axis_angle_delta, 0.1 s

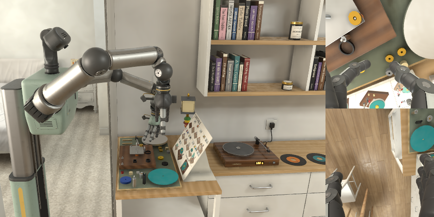R 571 -198 453, 0 0 -100, 0 100 0, 126, tips 0 -75 145, 23 74 147, 0 74 147, -23 74 147. L 548 432 123, -3 -4 -100, 50 87 -5, 31, tips 0 26 145, 23 -97 134, 0 -23 147, -23 -101 131. Base. Camera 519 -1475 954, 4 95 -32, 100 -3 2

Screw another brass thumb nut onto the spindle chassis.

right position: 0.0 0.0 0.0
left position: 1.0 0.2 -0.2; rotation: 0.00 0.00 1.00 18.0; gripper: 3.1; thumb: 0.0 0.0 0.0; index: 0.0 -0.4 -0.4; middle: 0.0 0.0 0.0; ring: 0.0 -0.2 -0.2
base: 0.0 0.0 0.0
